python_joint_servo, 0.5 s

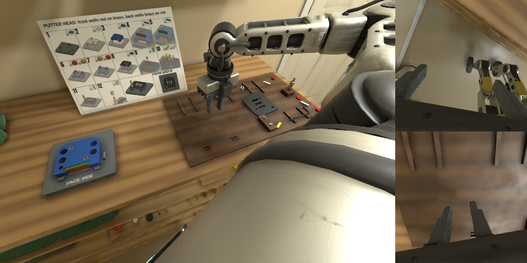R joints 96 85 -105 120 -94 81 47, 341 -365 69, 1 1 -100, -20 -98 -1, 29. L joints 105 83 -81 124 -74 109 -140, 310 342 224, 0 0 -100, -7 -100 0, 110. Torso joints 416. Base. Head -44 51. Camera 95 -53 433, 46 -43 -78, -69 -72 0
right.servo_j([1.680, 1.482, -1.835, 2.101, -1.641, 1.421, 0.819])
right.gripper.move(0.029)
left.servo_j([1.837, 1.455, -1.419, 2.173, -1.299, 1.894, -2.446])
left.gripper.move(0.110)
torso.move(0.416)
base.move(0.000, 0.000, 0.000)
head.move(-0.762, 0.890)

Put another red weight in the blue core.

right.servo_j([1.700, 1.796, -1.825, 1.988, -1.650, 1.465, 0.396])
right.gripper.move(0.032)
left.servo_j([1.835, 1.455, -1.420, 2.174, -1.302, 1.892, -2.446])
head.move(-0.759, 0.889)
